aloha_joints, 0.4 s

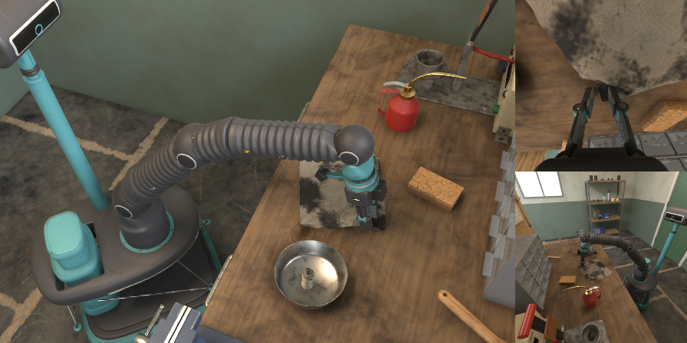R joints 44 33 42 0 91 6, 549 -469 849, 18 -17 -97, 76 65 3, 25. Torso joints 148. Camera 135 -962 1804, 19 59 -78, 93 -37 -5
[0.764, 0.578, 0.727, 0.001, 1.590, 0.108, 0.26, 0.148]

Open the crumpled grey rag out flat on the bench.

[0.758, 0.584, 0.751, -0.001, 1.585, 0.108, 0.09, 0.148]
